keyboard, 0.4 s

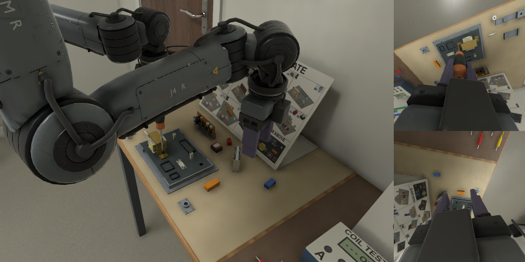R 125 397 450, 0 100 0, -61 0 -79, 52. L -101 425 629, 0 100 -1, -4 1 100, 28. Base. Camera 630, 0 63 78, 100 0 0

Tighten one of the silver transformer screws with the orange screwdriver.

L> f6 x28
